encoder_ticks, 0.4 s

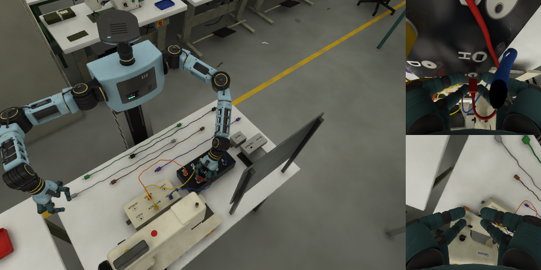R joints 94 101 -82 99 100 -89 -127, 390 -522 297, 21 15 -97, -57 82 0, 20, tips 19 -19 109, 19 18 108, -19 21 131, -19 -21 131. L joints 84 29 -115 71 -49 36 26, 566 55 91, 12 -58 -80, 99 16 3, 24, tips 19 20 109, 19 -20 109, -19 -14 129, -19 13 129. Torso joints 760. Base. Camera 959 -329 1306, -41 38 -83, 61 79 6
3115,3201,1111,3169,3187,1033,606,20,19,-19,109,19,18,108,-19,21,131,-19,-21,131,3005,2375,738,2857,1485,2462,2349,24,19,20,109,19,-20,109,-19,-14,129,-19,13,129,760,0,0,2048

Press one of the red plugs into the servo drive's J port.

3115,3199,1111,3168,3186,1033,606,21,19,-19,109,19,18,109,-19,21,131,-19,-21,131,2985,2370,743,2840,1487,2458,2332,23,19,20,109,19,-20,109,-19,2,122,-19,-2,123,760,0,0,2048
